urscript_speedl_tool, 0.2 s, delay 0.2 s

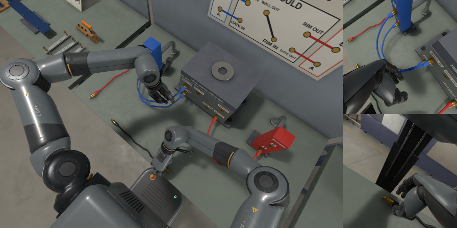R -34 831 37, 3 99 -13, -67 -7 -74, 31, tips 17 23 123, 26 70 125, 6 71 124, -13 40 66. L -9 682 319, 61 70 -37, 54 -71 -46, 31, tips 17 -23 124, 26 -70 125, 6 -71 125, -13 -41 67. Base. Camera 871, 0 94 34, 100 0 0

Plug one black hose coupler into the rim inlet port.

speedl(in_tool([0.010, -0.002, 0.022, 0.00, 0.00, -0.03]), a=5) # right
rq_move(187) # right
set_thumb([0.000, 0.002, 0.000]) # right
set_index([-0.001, -0.005, 0.000]) # right
set_middle([0.000, 0.000, 0.000]) # right
set_ring([0.000, 0.000, 0.000]) # right
speedl(in_tool([0.000, 0.000, 0.000, 0.00, 0.00, 0.00]), a=5) # left
rq_move(173) # left
set_thumb([0.000, 0.000, 0.000]) # left
set_index([0.000, 0.000, 0.000]) # left
set_middle([0.000, 0.000, 0.000]) # left
set_ring([0.000, 0.000, 0.000]) # left
set_base([0.000, 0.000, 0.00])
